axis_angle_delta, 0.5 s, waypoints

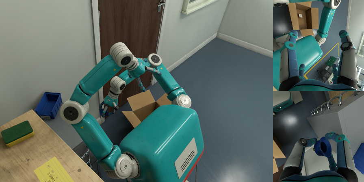R 468 49 651, 7 40 -91, 94 27 19, 34, tips 0 -13 123, 32 0 123, 0 34 127, -101 0 103. L 271 -25 1015, -8 -67 -74, 52 -66 54, 126, tips 0 73 123, 73 0 123, 0 -73 123, -73 0 123. Camera -133 567 1545, 45 -60 -66, -76 -65 7

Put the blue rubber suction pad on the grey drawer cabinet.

right position: 4.2 9.9 4.9; rotation: 0.15 -0.02 -0.99 15.2; gripper: 1.9; thumb: 0.0 0.7 -0.3; index: 0.0 0.0 0.0; middle: 0.0 -0.9 -0.2; ring: 0.0 0.0 0.0
left position: -0.1 0.0 0.0; rotation: -0.61 -0.79 -0.11 0.1
